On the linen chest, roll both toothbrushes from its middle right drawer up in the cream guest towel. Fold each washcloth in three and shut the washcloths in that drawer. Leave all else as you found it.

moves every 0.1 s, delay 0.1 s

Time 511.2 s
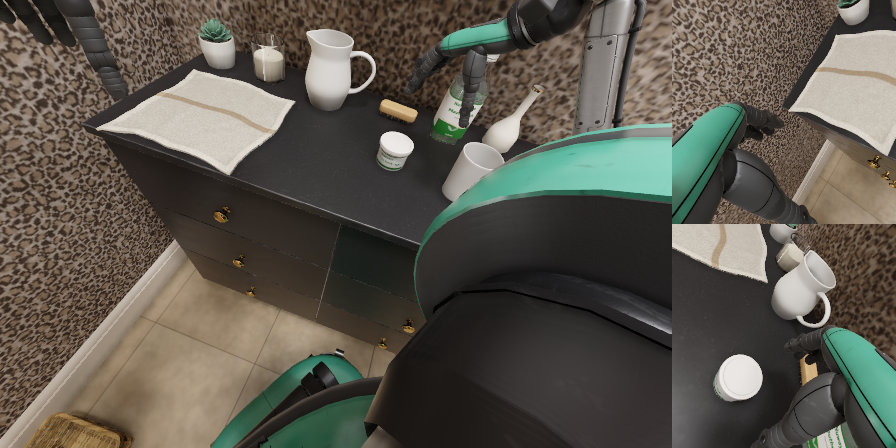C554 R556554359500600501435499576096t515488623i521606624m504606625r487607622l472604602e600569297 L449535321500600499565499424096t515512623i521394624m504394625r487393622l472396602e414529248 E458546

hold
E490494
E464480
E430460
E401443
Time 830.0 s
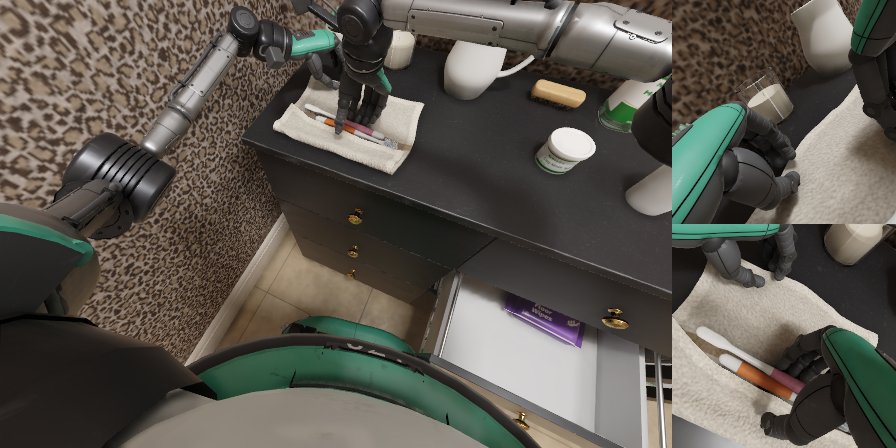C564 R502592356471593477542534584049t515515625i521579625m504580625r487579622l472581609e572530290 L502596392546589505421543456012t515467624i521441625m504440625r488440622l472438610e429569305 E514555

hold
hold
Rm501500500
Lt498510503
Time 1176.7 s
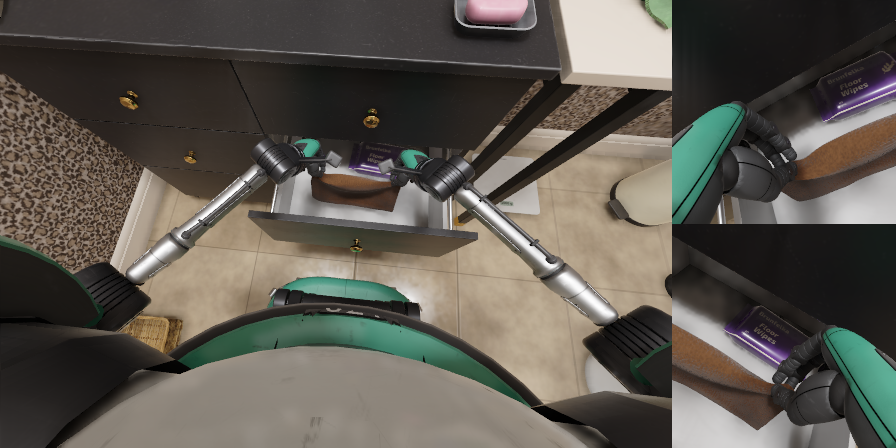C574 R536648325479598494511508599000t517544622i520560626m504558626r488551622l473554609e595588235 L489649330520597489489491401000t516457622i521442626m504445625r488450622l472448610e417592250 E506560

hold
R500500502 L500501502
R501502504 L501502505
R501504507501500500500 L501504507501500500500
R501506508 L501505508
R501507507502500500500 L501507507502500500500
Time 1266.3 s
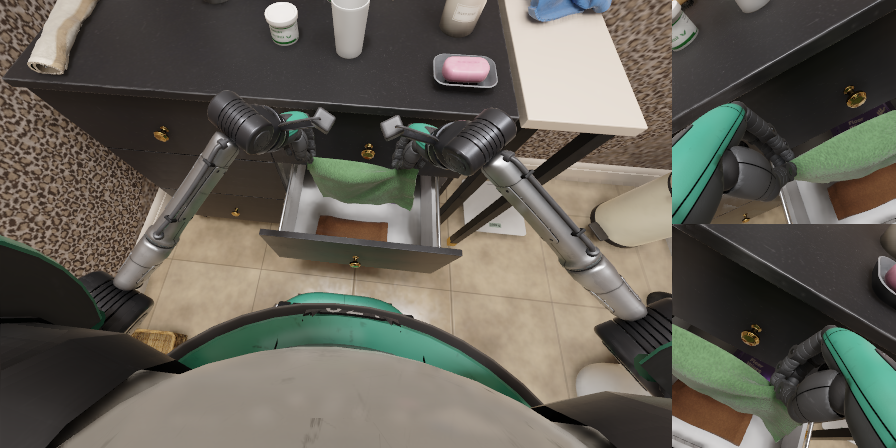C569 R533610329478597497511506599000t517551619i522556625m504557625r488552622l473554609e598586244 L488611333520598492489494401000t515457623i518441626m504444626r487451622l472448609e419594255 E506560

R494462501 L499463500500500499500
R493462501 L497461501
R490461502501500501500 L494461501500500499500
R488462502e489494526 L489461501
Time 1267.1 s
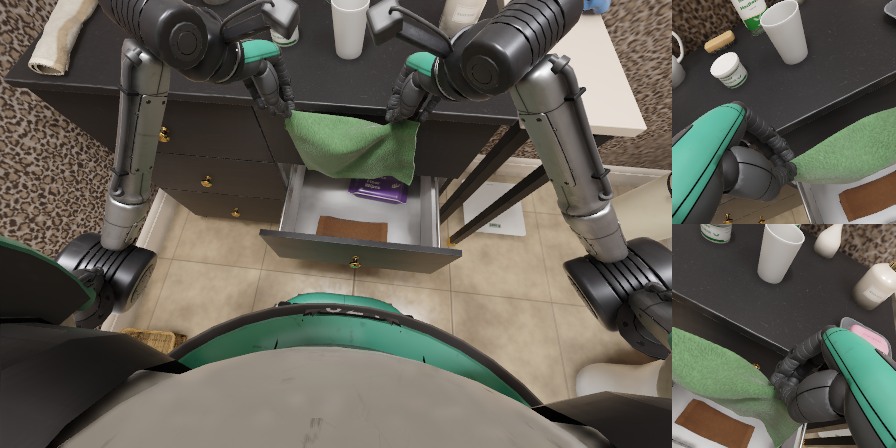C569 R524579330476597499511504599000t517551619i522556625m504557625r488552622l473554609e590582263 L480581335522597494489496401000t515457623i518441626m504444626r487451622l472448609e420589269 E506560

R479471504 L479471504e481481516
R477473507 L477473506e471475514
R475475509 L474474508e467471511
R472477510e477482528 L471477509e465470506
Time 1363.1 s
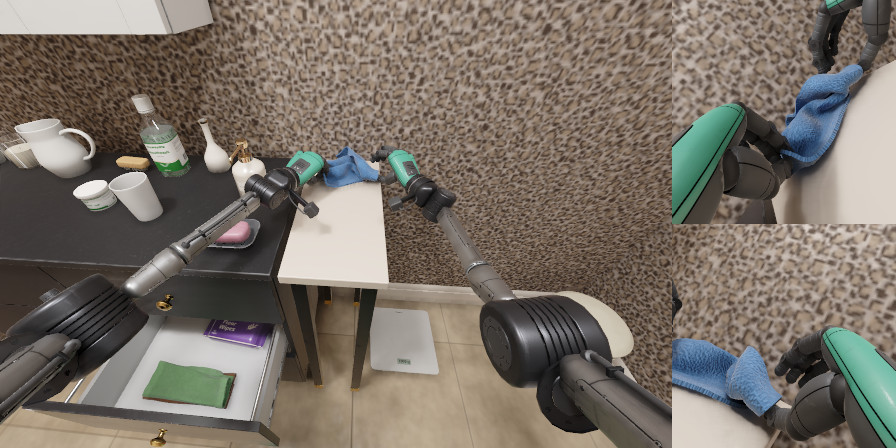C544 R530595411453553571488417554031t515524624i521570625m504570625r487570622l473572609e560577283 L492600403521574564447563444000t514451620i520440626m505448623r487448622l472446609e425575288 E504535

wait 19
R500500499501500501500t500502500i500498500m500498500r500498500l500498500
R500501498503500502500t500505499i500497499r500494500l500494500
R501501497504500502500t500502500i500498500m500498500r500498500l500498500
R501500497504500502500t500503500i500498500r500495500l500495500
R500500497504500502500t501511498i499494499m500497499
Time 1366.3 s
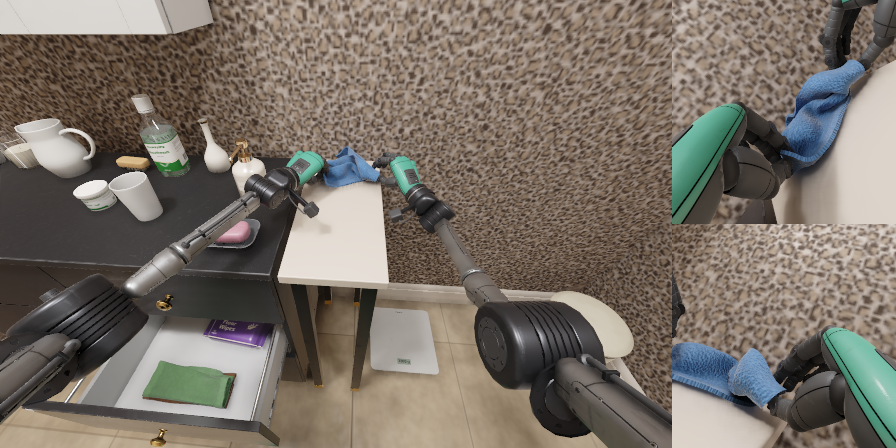C544 R530596409451542576493411545008t515534624i521558625m504558626r487557622l472559609e559578282 L492600403521574564447563444000t514451620i520439626m505448623r487448622l472446609e425575288 E504535

Rt502521491i499489496m500494497r500495500l500495500
Rt502516493r500497500
Rt503518491i499487495m500496499
Rt503519491i499486494m501496499
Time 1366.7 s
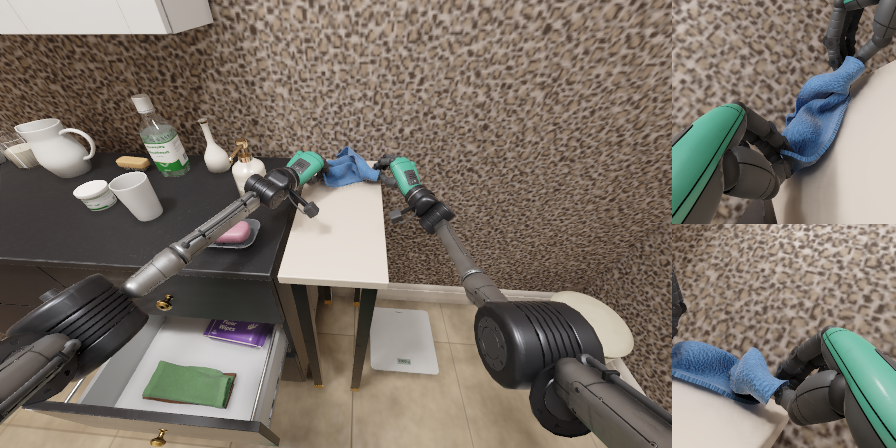C544 R530596409451542576493411545000t515547621i520555625m504553623r487552622l472554609e559578282 L492600403521574564447563444000t514451620i520439626m505448623r487448622l472446609e425575288 E504535

Rr500499500l500499500
Rt504519491i500485494m501495498
Rt504519490r500498500l500499500
Rl500499500
Rt504519490i500483493m500494497
hold
Rl500499500
R500499499 L500499499
R501495498499500499500 L500495498
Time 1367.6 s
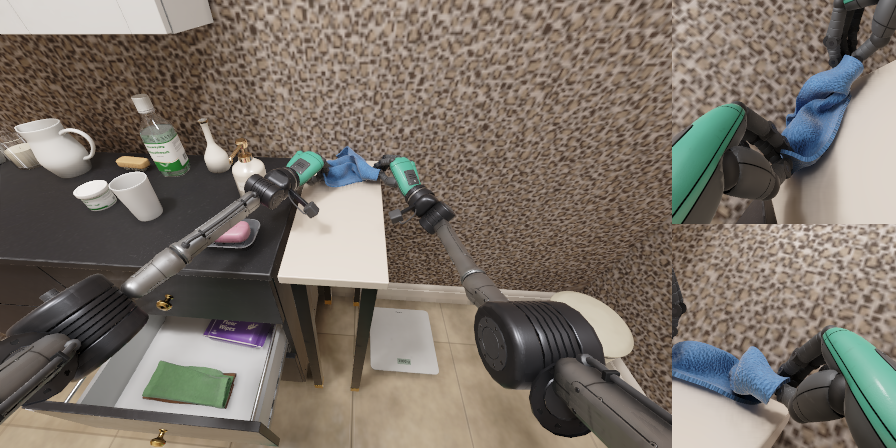C544 R530596409451542576493411545000t514549621i519555625m505552624r487550622l472552609e559578282 L492600403521574564447563444000t514451620i520439626m505448623r487448622l472446609e425575288 E504535

R501491496498501499500 L499491497499499499500
R501487493497502498500 L499486496498497498500
R501485491496502497500 L499484494497497498500
R502483490496503497500 L499483493497496498500
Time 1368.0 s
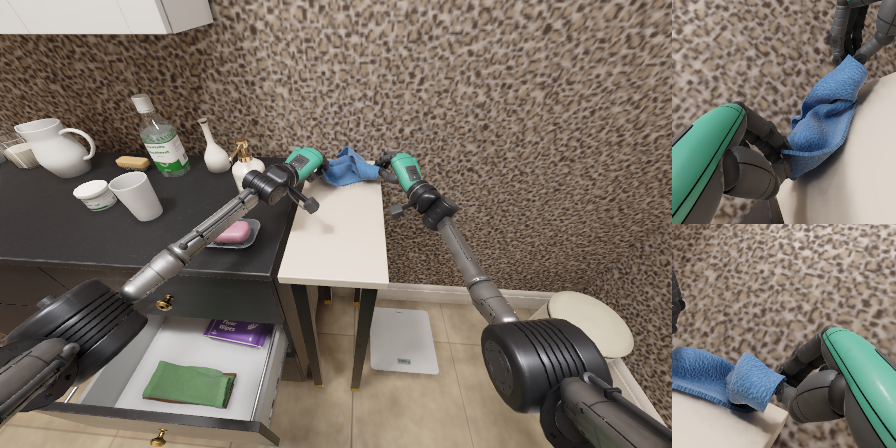C544 R531592407453546575492413548000t514549621i519555625m504552624r487550622l472551609e561583278 L492596402521575563449563441000t514451620i520440626m505448623r487448622l472446609e425577287 E504535

R503482489496503497500 L497484493497496498500
R502482488496503496500 L498484492497496497500
R502483487496502496500 L498485492497496498500
R503486486495502497500e562456506 L498486491496496498500
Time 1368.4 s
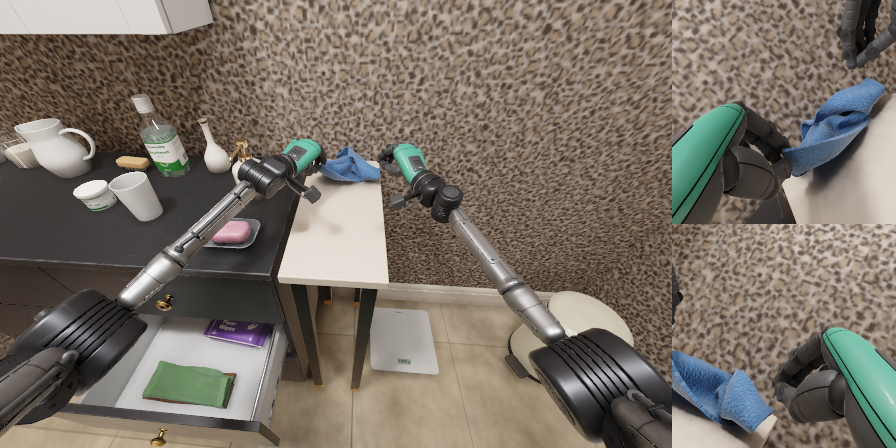C544 R532585402460553574489416554000t514549621i519555625m504552624r487550622l472551609e575584274 L491590399520577560455562436000t514451620i520440626m505448623r487448622l472446609e424579285 E504535

R505490486495503498500e552449508 L498487491496496498500
R505493487495503497500e537453506 L498489491497496498500
R504494487495502497500r500501500l500502500e526461504 L499491491498497498500
R504494489495502497500e518469502 L499492492498497498500
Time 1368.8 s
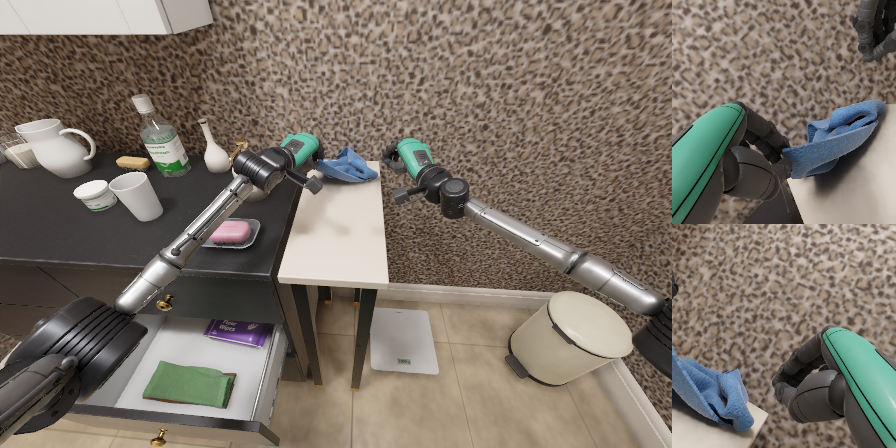C544 R532581397464559572488420559000t514549621i519555625m504552624r487550622l472551609e597566276 L490585395519579558460560431000t514451620i520440626m505447623r487448622l472446609e424581283 E504535

R503495490496502497500e513477500 L499494493498497498500
R501497493497501498500e507486500 L499495495
hold
L500500500499500500500
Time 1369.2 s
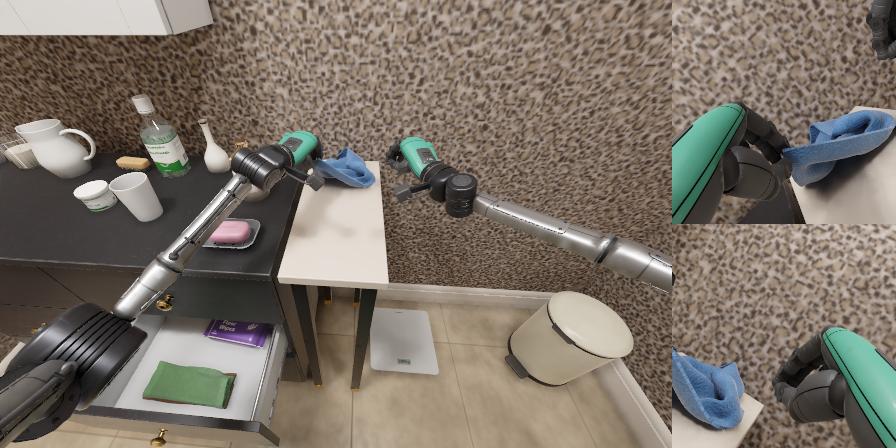C544 R533580393467564570487424563000t514549621i519555625m504552624r487551622l472553609e602557276 L490583393519580557463559428000t514451620i520440626m505447623r487448622l472446609e424582282 E504535

hold
R500499500
L500499499
R501498499t504518491i501484493m500495498r500501500 L500498498
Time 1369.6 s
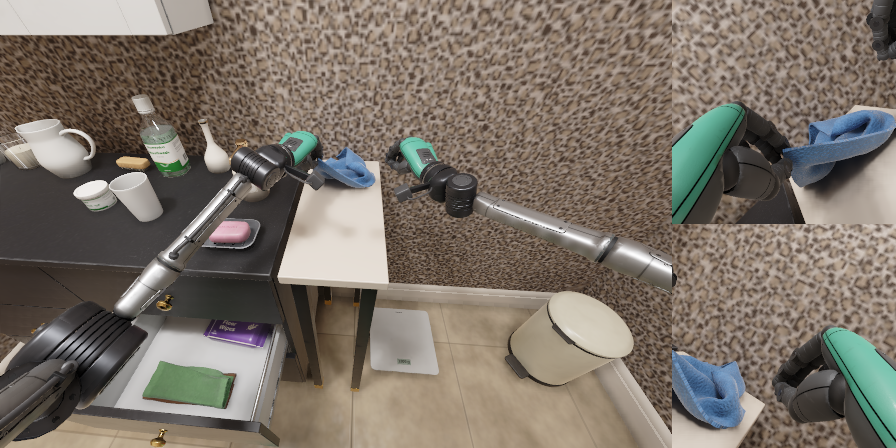C544 R533580393467564570487424564000t514549621i519555625m504552624r487551622l472553609e603556276 L490583393519581556463559428000t514451620i520440626m505447623r487448622l472446609e424582282 E504535

R503497497499500499500t502508497i501489496m500498499r500502500l500502500 L499497495499500499500
R505496493498499499500t501493502i501499499m500504501r500506500l500505500 L499495491498499499500
R507495490497499498500t500488503i499503500m500506501r500507500 L499493486497498499500
R509494487496498498500t500487503i500505500m500507501r500507500l500506500e514479494 L499491481496498498500
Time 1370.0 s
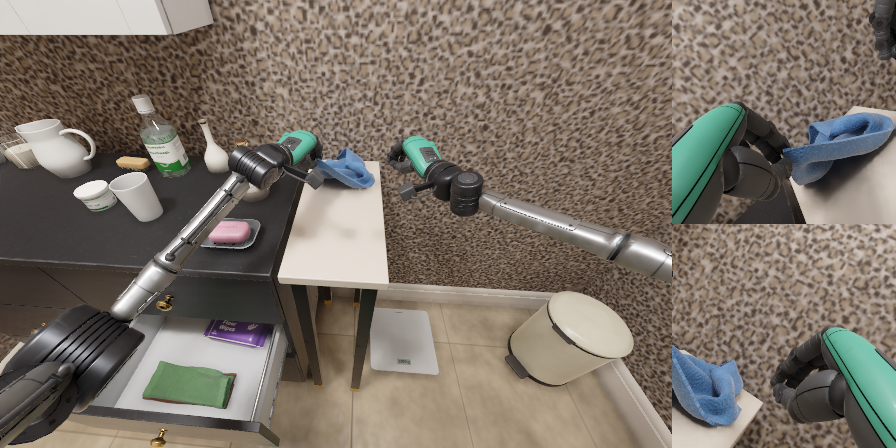C544 R535579391467566568485425565000t515545622i521555625m504554624r487554622l472556609e604554275 L490582390519582555464558426000t514451620i520440626m505447623r487448622l472446609e423582281 E504535

R511493485496498498500t500490502i500505501m500505501r500505500l500506500e515473493 L498490478494498498500
R512494484496498498500t500493501i500505501m500504501r500505500l500506500e515470492 L498490477494498498500
R510494483495498497500t500495500i500505500m500504500r500505500l500506500e512466493 L498490476494498498500
R510495483495498497500m500504500e510464493 L498491475494498497500
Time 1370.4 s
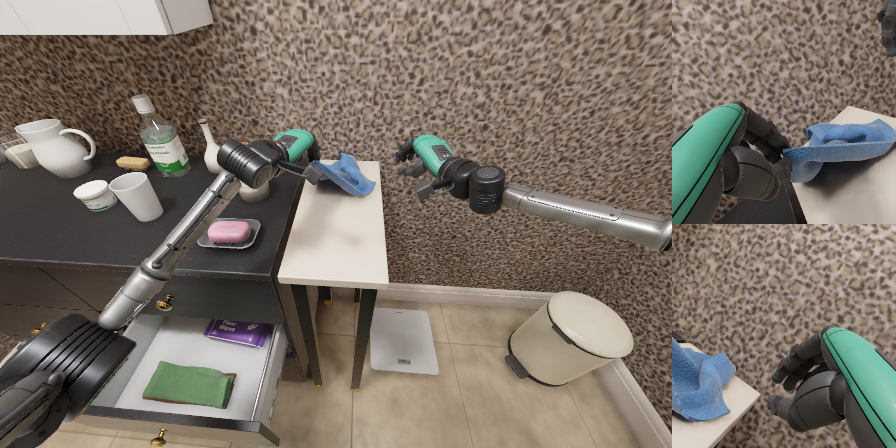C544 R539576385468570564481429568013t515533624i521561626m504561626r487562622l473563609e610544273 L489578381520585549468553421000t514451620i520440626m505447623r487448622l472446609e421583279 E504535

R509495483495498498500t500495500i500505500m500505500r500505500l500505500e507464493 L498490476494498497500
R508497482495497498500t500497500i500503500m500503500r500503500l500503500e505467493 L498493475493498498500
R506496482495497497500t500494500i500505500m500505500r500505500l500505500e504469492 L498492476494499499500
R505498482494497497500t500496500i500503500r500503500l500503500e502471493 L499494475494499499500
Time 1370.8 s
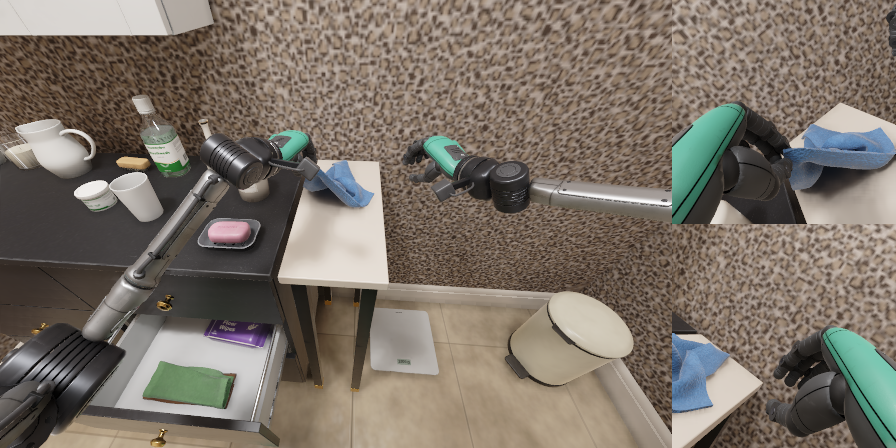C544 R542575377469575558475435572023t515528624i521566625m504566625r487567622l473569609e614530269 L488575370522588542473547416000t514451620i520440626m505447623r487448622l472446609e419585277 E504535

R504499483493497498500t500495500i500504500m500504500r500504500l500504500e499470493 L499493475494499498500e493499496
R504501483492497499500i500503500m500503500r500503500l500503500e498471493 L498493475494499498500e495497498
R503500482492496499500e498473493 L498492475495499498500e494499496
R503503481492496498500t500498500i500502500m500502500r500502500l500502500 L498496475495499499500
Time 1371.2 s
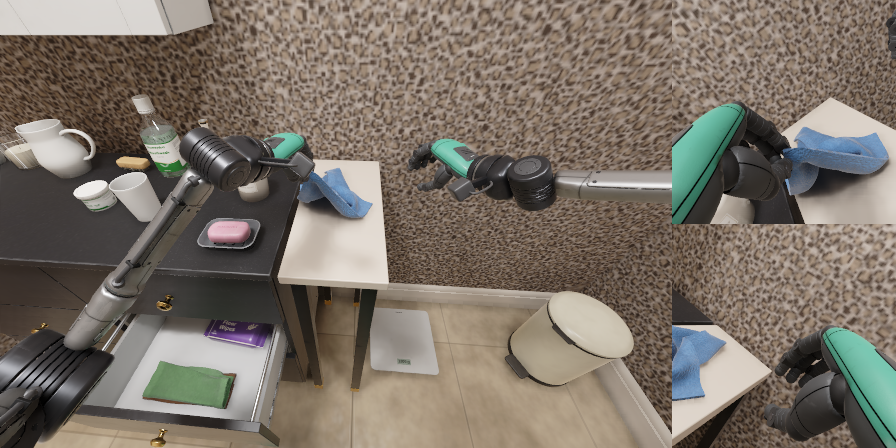C544 R544576369469582548471443577033t515523624i521571625m504571625r487571622l473573609e614518266 L487572360524591535475541412000t514451620i520440626m505447623r487448622l472446609e416585275 E504535

R502502484493496498500 L499496478495499499500
R501502487494497499500 L499496483495499499500
R500502490495498499500 L499497487
R500501494 L499498491498500499500
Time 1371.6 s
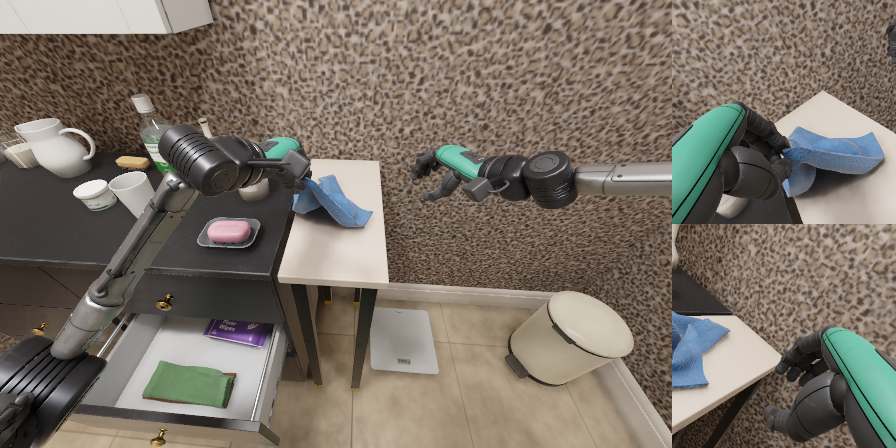C544 R545577362468586539466451580035t514522624i521572625m504572625r487573622l473575609e614512263 L487570351525592530477535409000t514451620i520440626m505447623r487448622l472446609e414585273 E504535

hold
hold
R500500500
hold
R498500499499499500500
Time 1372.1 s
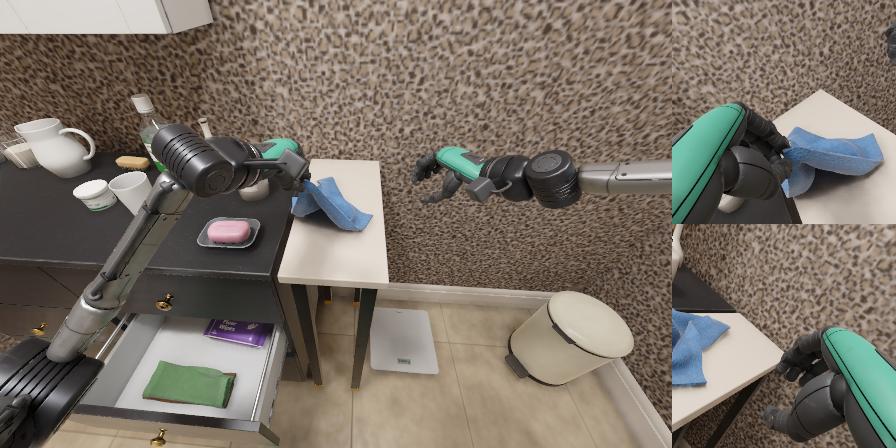C544 R545577361469587538465453581036t514522624i521572625m504572625r487573622l473575609e613510263 L487570349525592529477534409000t514451620i520440626m505447623r487448622l472446609e414585272 E504535

R495501500498497499500
R492503501497495498500
R488505502496493498500
R484507502495490497500t501500500i500499500r500499500l500499500
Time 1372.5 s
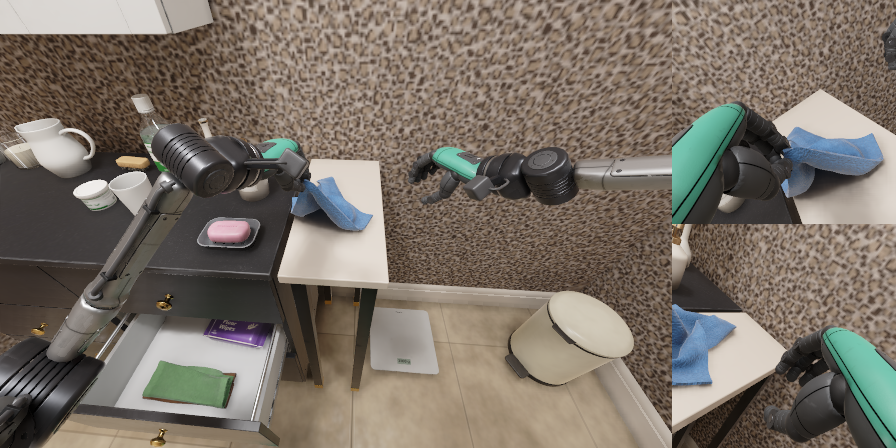C544 R543578361469589534461455580036t514522624i521572625m504572625r487573622l473575609e612509264 L487570349525592529477534409000t514451620i520440626m505447623r487448622l472446609e414585273 E504535

R481508503494488496500
R480508503493488496500t500501500m500499500e489507516
R479509503493488496500t500501500e489513518
R480510503493488495500t500502500i500499500r500499500e490516517
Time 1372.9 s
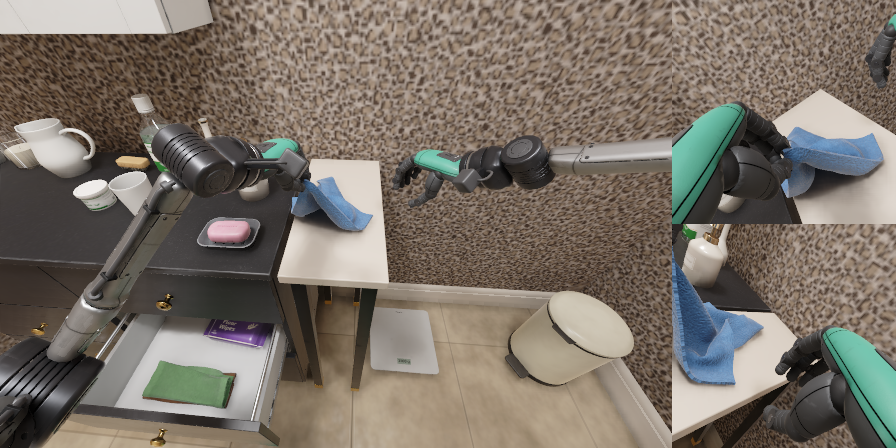C544 R535582362469593521446464576035t515522624i521571625m504572625r487572622l473574609e607511271 L487570349525592529477534409000t514451620i520440626m505447623r487448622l472446609e414585273 E504535

R479509502493487496500t500501500e488518518 Le500500500
R479510502493487496500m500499500l500499500e486519518
R478509503493488496500e483519519
R479509503494488496500e482520518
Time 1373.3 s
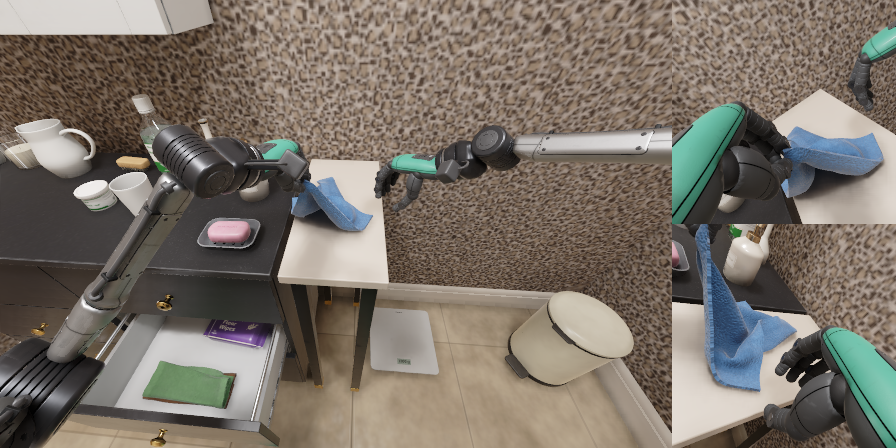C544 R527586362473596506431476568033t515523624i521570625m504571625r487571622l473574609e602518278 L487570349525592529477534409000t514451620i520440626m505447623r487448622l472446609e414585273 E504535

R481508502494489496500e482519516
R484507501495491497500e484517513
R488505501497494498500e488512509
R493502501498496499500e492507505
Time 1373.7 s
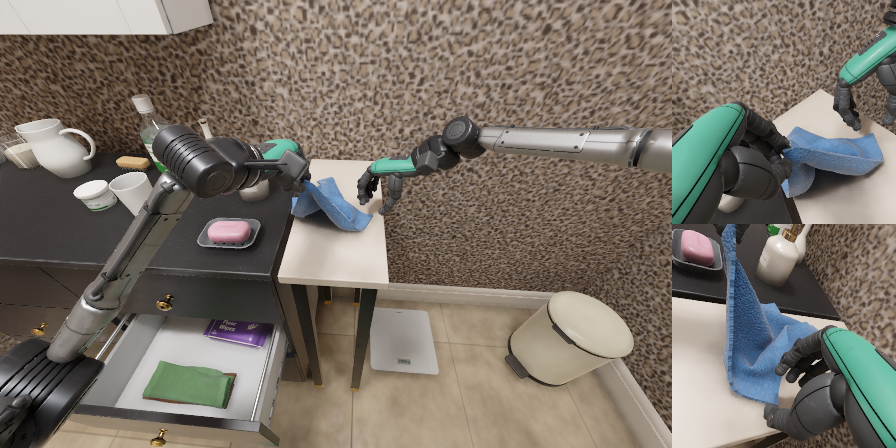C544 R519590363478597493420486558032t515523624i521570625m504570625r487571622l473573609e595526285 L487570349525592528477534409000t514451620i520440626m505447623r487448622l472446609e414585272 E504535

hold
hold
hold
R499503501
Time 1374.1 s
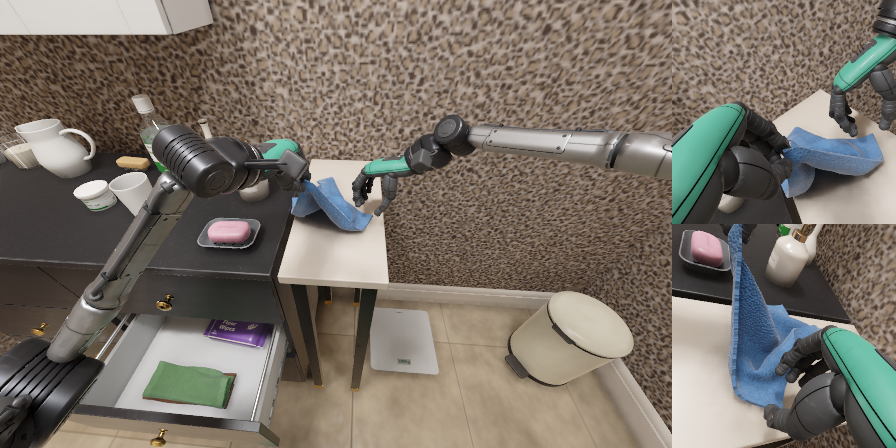C544 R518591363479597491418488556032t515523624i521570625m504570625r487571622l473573609e593528287 L487570349525592529477534409000t514451620i520440626m505447623r487448622l472446609e414585273 E504535

R498506502500499499500
R497510503499497498500
R496513503499496498500i500499500
R497515502499497499500
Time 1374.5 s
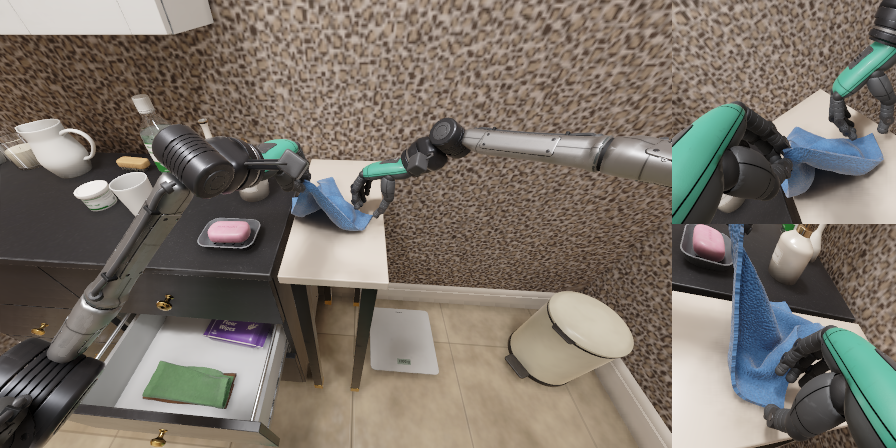C544 R517594364481598489416490554032t515523624i521570625m504570625r487571622l473573609e591529288 L487570349525592529477534409000t514451620i520440626m505447623r487448622l472446609e414585273 E504535

R499515501500498499500
R500511500
R500508499i500501500
R500503500
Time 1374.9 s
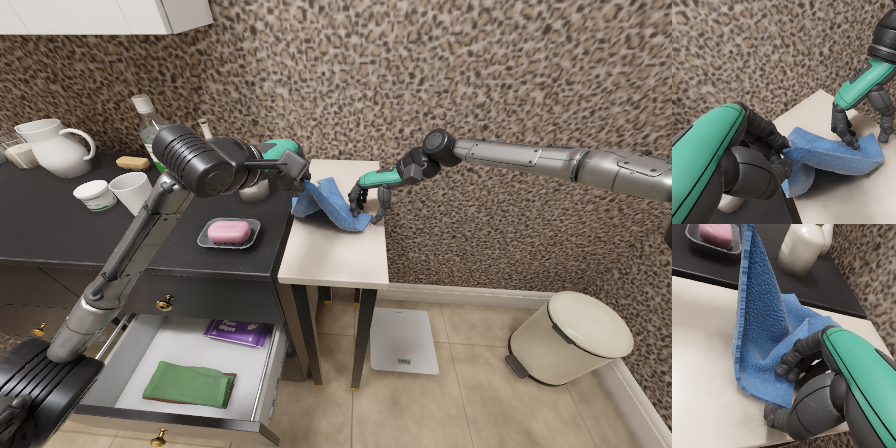C544 R516599364482598489415491551032t515523624i521569625m504570625r487571622l473573609e588533290 L487570349525592528477534409000t514451620i520440626m505447623r487448622l472446609e414585272 E504535

Rt500502500i500497500m500497500r500497500l500498500
Rt500505500m500499500r500493500l500493500
R501502499t501514497i500492498m500496499
R502502499500500501500t502525492i499487496m500493498r500495500l500494500
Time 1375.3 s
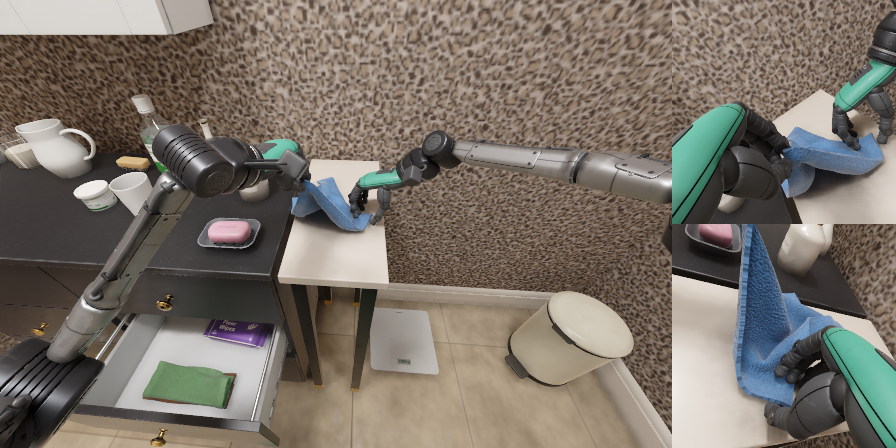C544 R516600364482598489415490552027t515526624i521567625m504569625r487567622l473569610e588534290 L487570349525592529477534409000t514451620i520440626m505447623r487448622l472446609e414585273 E504535

R502501498t503528489i499485495m500491497r500497500
R502501498501500501500t502519492m500492498r500497500l500497500
R501500499501500501500i500491498r500497500l500497500
R501500499501500502500t501512495i500490497m500496500r500497500l500497500
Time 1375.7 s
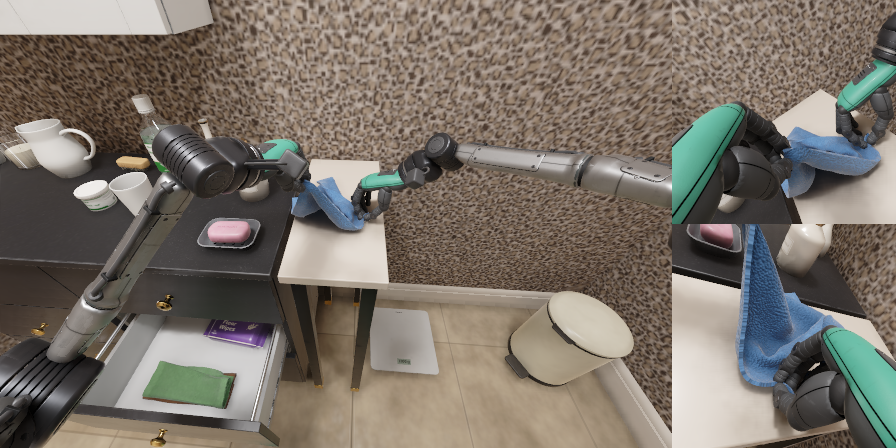C544 R517600364481598490415489551000t517545619i520559623m504561623r487562622l473564610e589534289 L487570349525592528477534409000t514451620i520440626m505447623r487448622l472446609e414585272 E504535

R502500499t501513495i500489497m500495500r500497500l500497500
R502501499501500502500t502514494i500488496m500495499r500497500l500497500
R502501499501500502500t501514494i499486496m500494499r500496500l500496500
Rt501515493i499486495m500494498
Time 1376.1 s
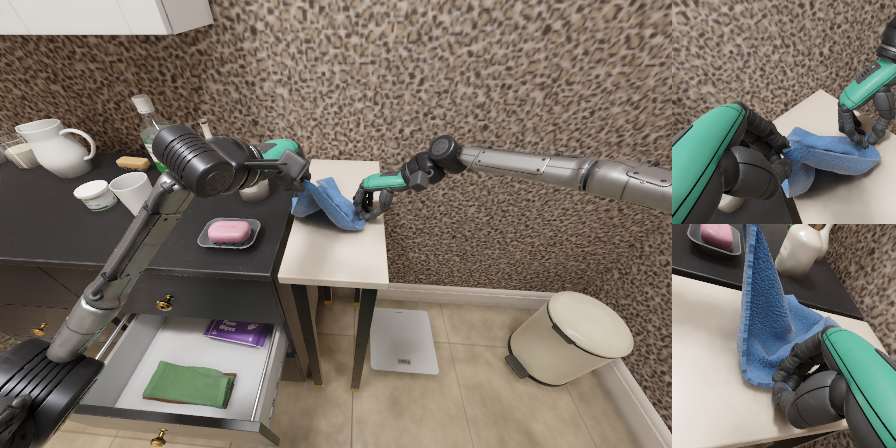C544 R517600364478597491415485551000t517546619i521559624m504559623r487558622l473560610e591535288 L487570349525592529477534409000t514451620i520440626m505447623r487448622l472446609e414585273 E504535

R501501499500500501500i499485495r500497500l500497500
R501501499t502517492m501493498r500498500
R501501499i499485494r500498500l500498500
Ri499484494r500498500
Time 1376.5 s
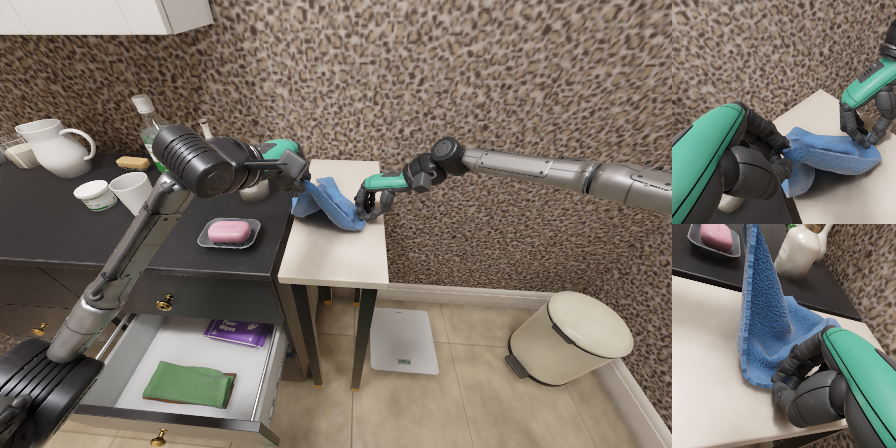C544 R518600364477597492416484551000t517546620i522558625m504557624r487555622l473557610e592536288 L487570349525592529477534409000t514451620i520440626m505447623r487448622l472446609e414585273 E504535

Rt501517492m500493498l500498500
Rt501518491
Ri497484493m500493497r500499500
Rt501518491i497483493m500492497r500498500l500498500
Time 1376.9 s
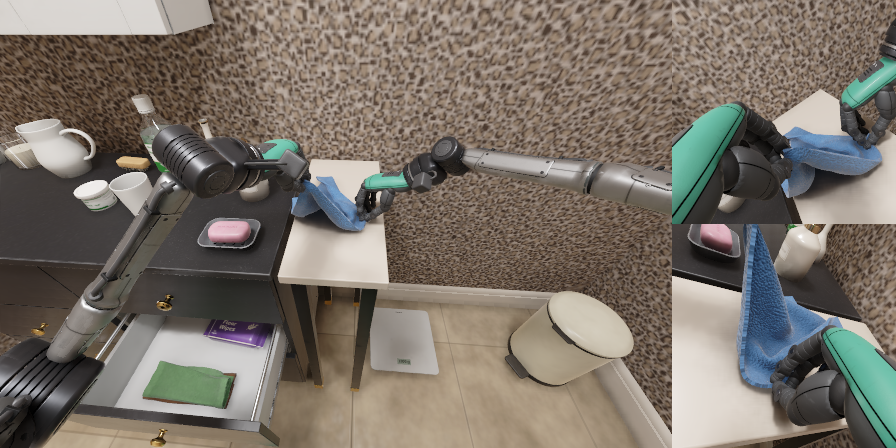C544 R518600364477597492416484551000t518547620i523557625m504556624r487553622l473555610e592536288 L487570349525592529477534409000t514451620i520440626m505447623r487448622l472446609e414585273 E504535

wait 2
Rt502518491
R501499499500501500500i499482493 L500499500
R503495499500503500500r500499500 L499497500
R504490499500506500500l500499500e507486496 L498494500499499500500
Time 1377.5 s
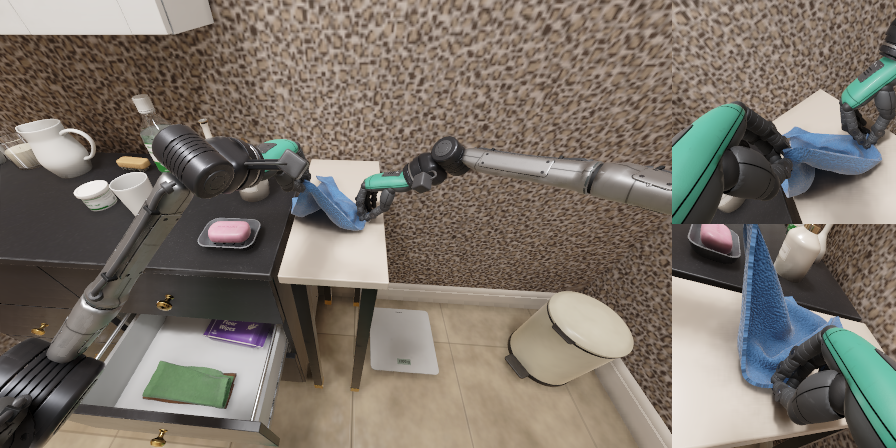C544 R518599363477597492416484552000t517548621i522557626m503555624r487551622l473553610e592536287 L487570349525592528477534409000t514451620i520440626m505447623r487448622l472446609e414585273 E504535

R504484499500507500500t501519490m501493497 L497493500
R505481498500508500500r500499500 L496493500499499500500
R506480498500509500500 L496493500499500500500
R507479497499510500500t501520490 L497493500498500500500
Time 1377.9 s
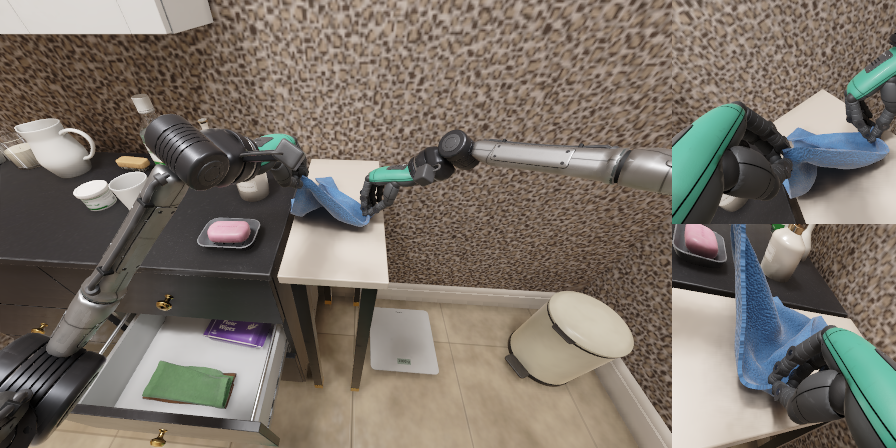C544 R519594363476597494421484559000t518548621i525555626m503553624r487550622l473552610e596530285 L486568349525593528478533408000t514451620i520440626m505447623r487448622l472446609e414584274 E504535

R507478496499510500500i495483493 L498493500498499500500
R508478496500510500500l500499500 L499493500
R508479496500510500500i495482492m501493497r500499500 L499494499498499500500
R508479495499510500500i497481492 L500495498
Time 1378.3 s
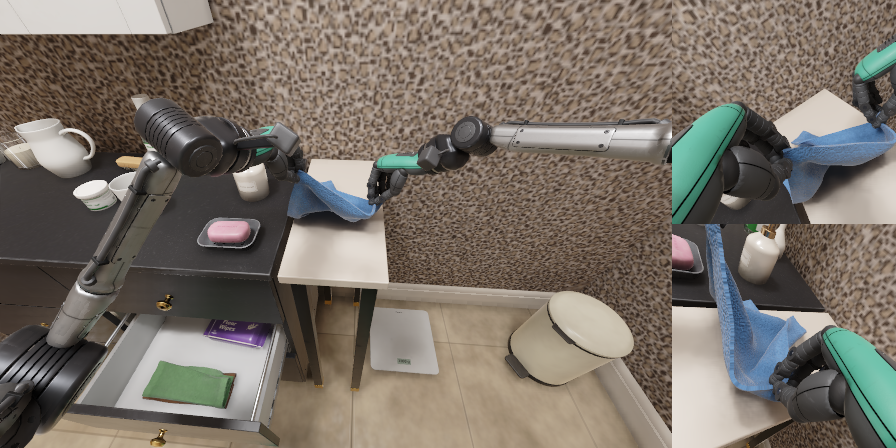C544 R523585362476597497430485570000t516548621i523556626m503553624r487550622l472552610e600520281 L485565349525593526479531407000t514451620i520440626m505447623r487448622l472446609e414583276 E504535

R507480495499510499500e504479490 L500496498
R506481495500509499500t504519490l500499500e506484489 L501497498499500500500i500520492m500503498
R506483495500508500500m501491496r500499500e506488490 L502497499498499500500
R506486495500508500500e505488490 L502498499
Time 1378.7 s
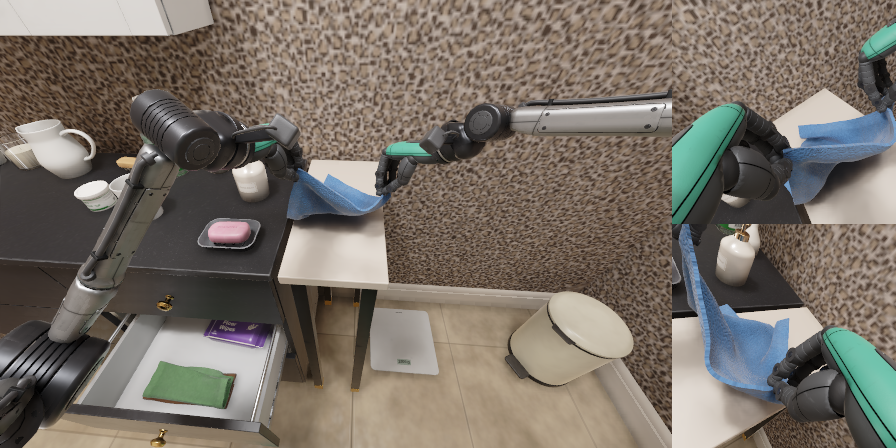C544 R526578360476597500441486580000t516549621i525553626m504554625r487549622l473551610e602512277 L485564349525594524479530407000t514451620i520440626m505447623r487448622l472446609e415582277 E504535

R505489496499507500500e504491492 L502498499
R503492497499504500500t503520489 L501498498
R501496498 L501498499
hold
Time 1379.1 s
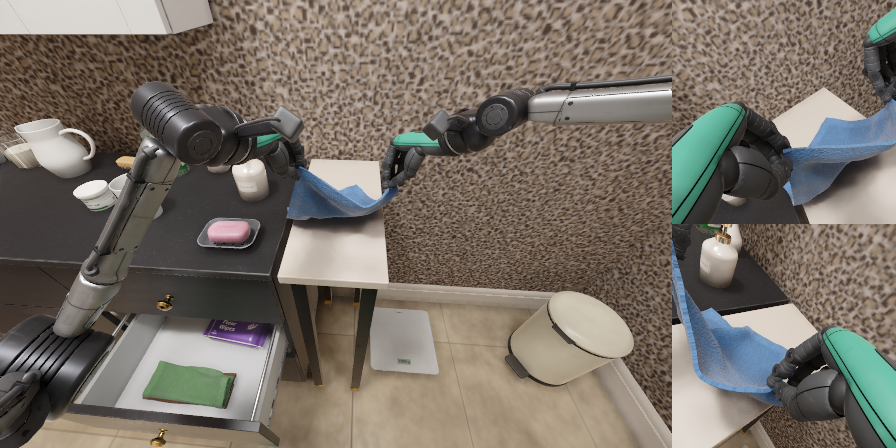C544 R528573358476597502449486585000t516549621i525552625m503553625r487548622l473550610e604508273 L485563348525594523480528406000t514451620i520440626m504448623r487448622l472446609e416581278 E504535

L500500500499500500500m500503499
hold
hold
hold
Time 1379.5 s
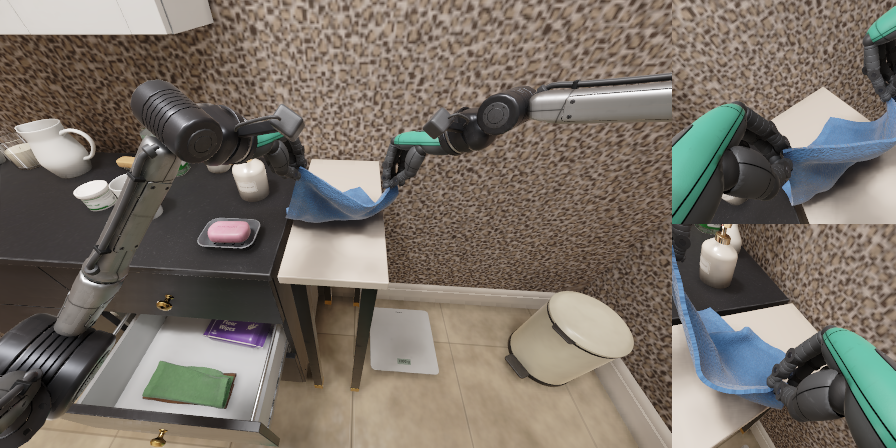C544 R528573358476597502449486585000t516549621i525552625m503553625r487548622l473550610e604508273 L485563348525594522480528406000t514451620i520440626m504448623r487448622l472446609e416581279 E504535

R500493498500502500500 L499495499
R500487496500504500500e502494495 L498490499499499500500
R500483494500506500500e504494493 L498486498498499500500
R500481493499506500500e505495492 L498485498498499500500
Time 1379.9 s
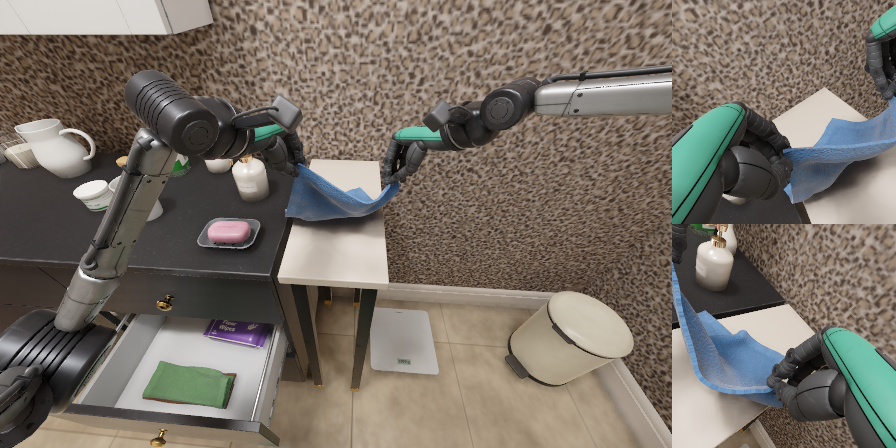C544 R528570357477597502452486587000t516549621i525552625m503553625r487548622l473550610e604507272 L485560348525594522481527406000t514451620i520440626m504448623r487448622l472446609e417580280 E504535

R500479493499507501500e505494491 L497483497498498500500
R500477492499507501500e506496491 L496482497497498500500
R500475490499508500500e506496491 L496480496497498499500
R500473489498508500500e504492490 L496480496497498499500r500501500
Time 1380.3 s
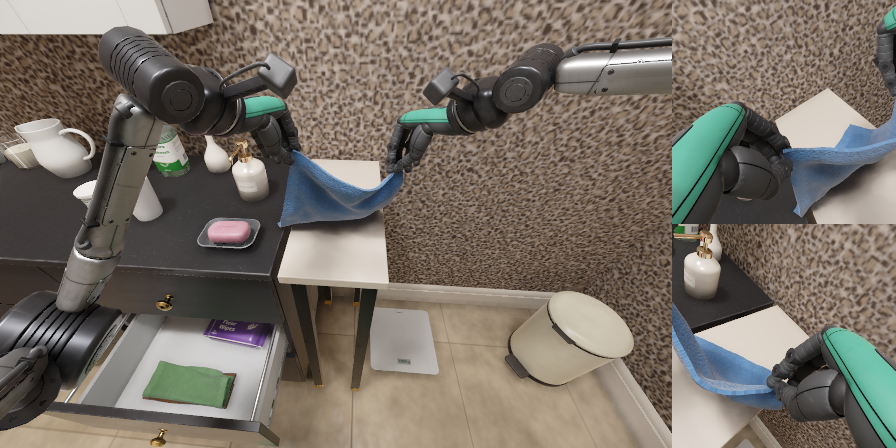C544 R528561354476597504462487591000t516549621i525552625m503554625r487548622l473550610e606505268 L484553347524595519483523404000t514451620i520440626m504448623r487448622l472446609e418577284 E504535

R499473488498509501500 L496480495497498500500
R499473487498509501500 L496480494496498500500
R499472486499509500500 L496479493496498500500e498481511
R499472484499509500500 L496479492496498500500e491476510
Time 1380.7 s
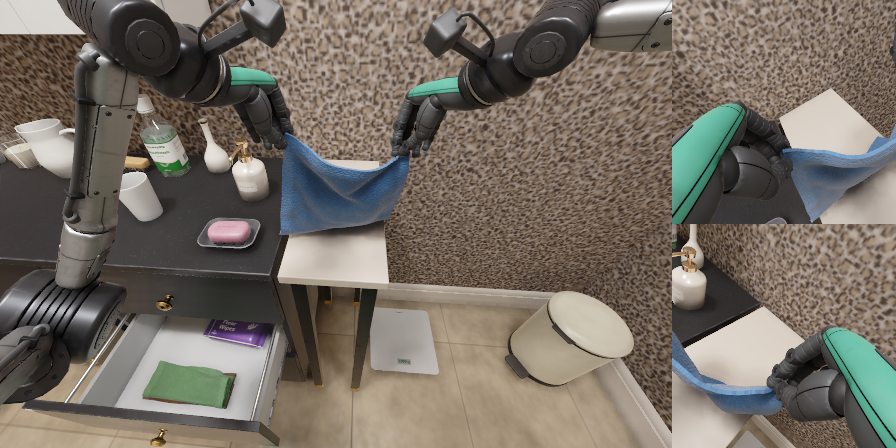C544 R528550349476597505474489596000t516549621i525552625m503554625r487548622l473550610e608500264 L482545345524596515486519403000t514451620i520440626m504448623r487449622l472446609e420571289 E504535

R499472483498509501500e502492489 L496479491497498500500e489475508
R499474483498509501500e503496491 L496480491497498499500e489476507
R499474483498509500500 L496481491497498499500e489476505
R499476483499509500500 L496483491497499500500e490477504
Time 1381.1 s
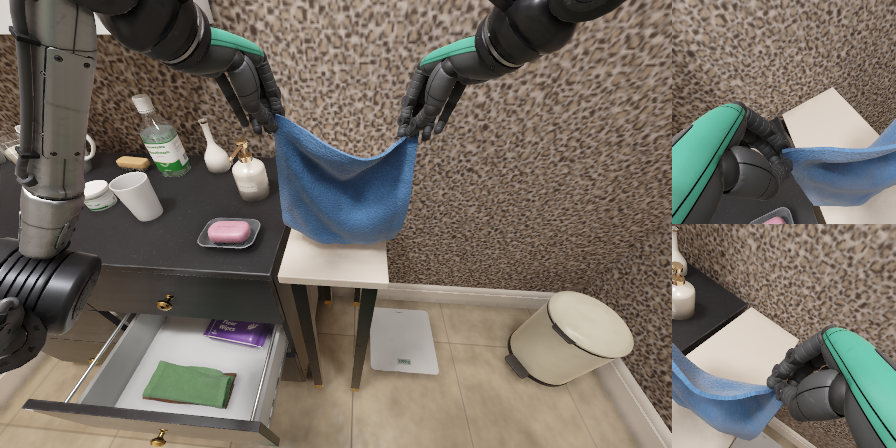C544 R528539342476597507487490599000t516549621i525551625m503554625r487548622l473550610e609496259 L480537341524596511489514402000t514451620i520440626m504448623r487449622l472446609e416561292 E504535

R498477483499508500500e500494493 L497483490497499500500e490477502
R498479484498507500500e501499497 L497485490497498499500e490479501
R498481485498507501500e500497497 L497486491497498499500e492482501
R498483487499506501500e499495495 L498489492497499500500e495485501
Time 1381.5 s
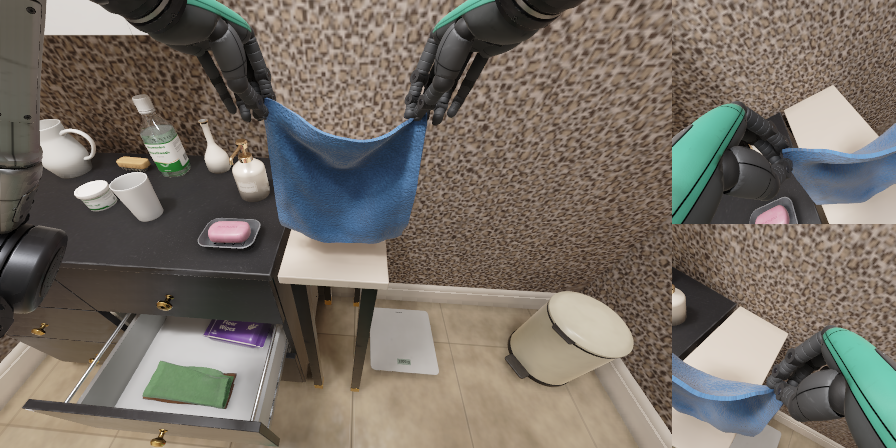C544 R528529335476597508499492600000t515549621i525551625m503554626r487548622l473550610e609494256 L479530337525597508491510401000t514451620i520440626m504448623r487449622l472446609e412552294 E504535

R499485488499506500500e499497498 L498490493498499500500e496487501
R499488489499505500500e500501501 L498491493e496489500
R499493493e500502502 L499495496499500500500e497493500
R500497498
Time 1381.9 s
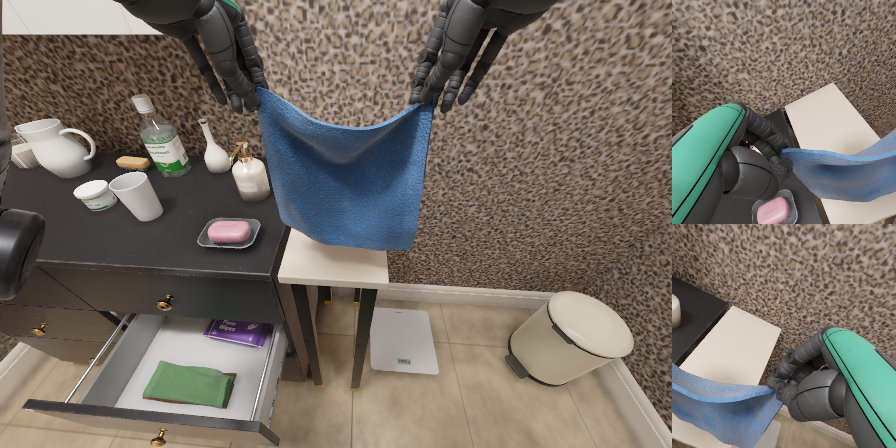C544 R527524330476597509507492599000t515549621i525551625m503554626r487548622l473550610e609493255 L478526334525597506493508401000t514451620i520440626m504448623r487449622l472446609e410547294 E504535

L500500500
hold
hold
hold
